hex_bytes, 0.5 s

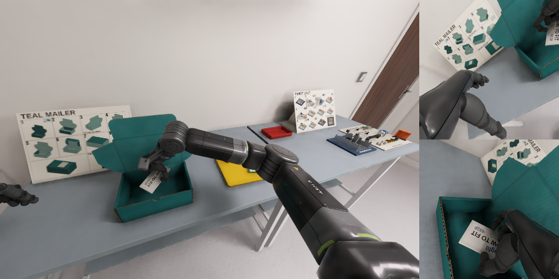R -189 400 358, 1 100 0, -90 1 43, 33, tips 15 14 111, 16 78 110, 7 45 63, -11 43 56, -22 42 51. L -399 311 146, 0 100 0, 34 0 -94, 96, tips 15 12 123, 21 -106 124, 4 -106 125, -13 -107 122, -28 -104 102. Base. Head -20 29. Camera 506, 1 54 84, 100 -3 0

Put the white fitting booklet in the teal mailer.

81A825BC07EC7F7818D098008008008008008008008008008008008008008008008068037FD800800800000800800800800800800800800800800800800800800800800800800800800
